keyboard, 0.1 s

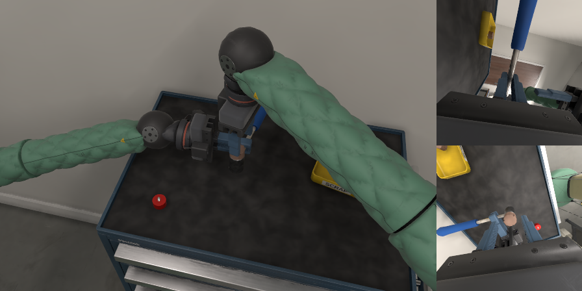R 46 618 526, 1 100 0, -44 0 -90, 50. L 61 694 571, 97 0 -23, 0 -100 0, 10. Camera 817, 0 77 64, 100 0 0

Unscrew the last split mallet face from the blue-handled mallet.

R> a1 f3 L> x10
